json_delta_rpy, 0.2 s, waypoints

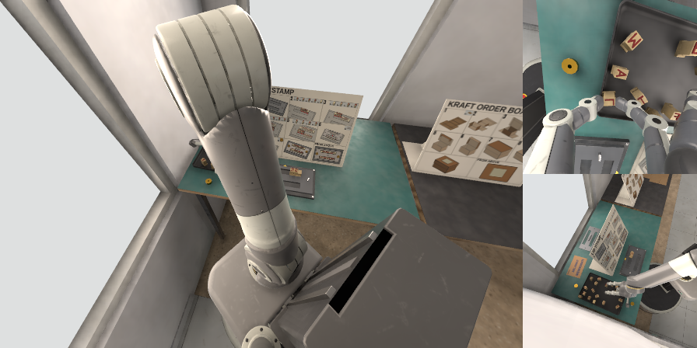R 478 -117 43, 5 -5 -100, 69 -72 7, 17, tips 0 -22 176, 30 124 157, 0 18 178, -30 124 157. Base. Head -42 54. Camera -6 107 679, 43 -40 -81, -68 -74 0

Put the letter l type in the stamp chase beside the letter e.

{"arm": {"position": {"x": 0.1, "y": 0.0, "z": 17.9}, "grip": 0.00, "thumb": {"thumb_x": 0.0, "thumb_y": 10.0, "thumb_z": -4.0}, "index": {"index_x": 0.0, "index_y": -7.0, "index_z": 6.0}, "middle": {"middle_x": 0.0, "middle_y": -15.0, "middle_z": -6.0}, "ring": {"ring_x": 0.0, "ring_y": -6.8, "ring_z": 5.8}}, "base": {"forward": 0.1, "left": 0.0, "turn_left": 0.0}}
